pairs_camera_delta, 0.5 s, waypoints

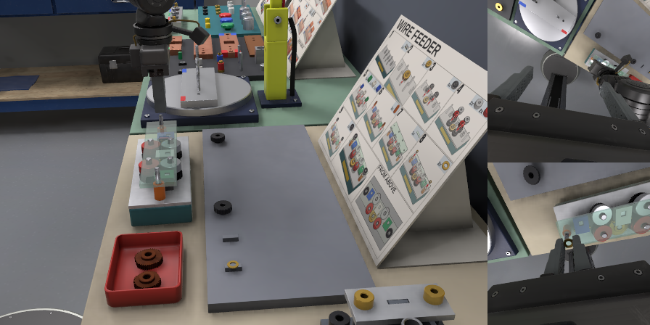R -158 -111 1025, 1 88 47, 10 46 -88, 14. L -174 -470 1016, 2 88 47, 38 43 -82, 110. Camera 504, -2 -88 -47

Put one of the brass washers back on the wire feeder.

R: position x=-2 y=+9 z=+9 rotation rx=+0.1 ry=+0.1 rz=-0.1 grip=-3 | L: position x=+0 y=+0 z=+0
